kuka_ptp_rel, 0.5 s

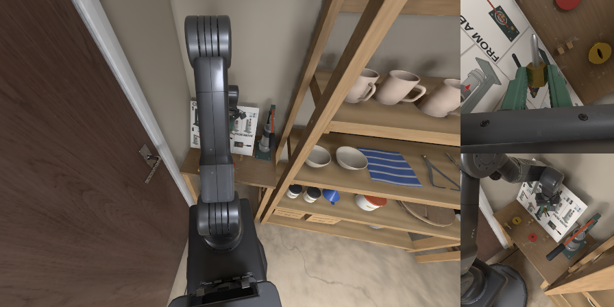R joints 5 45 83 3 54 -50, 564 -96 188, -4 5 -100, -68 73 6, 23. Torso joints 498. Camera -92 -11 794, 62 -9 -78, -14 -99 0

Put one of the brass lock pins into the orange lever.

PTP_REL {A1 9.21, A2 -1.23, A3 -9.92, A4 -2.26, A5 10.44, A6 -23.04}
GRIP(0.5)
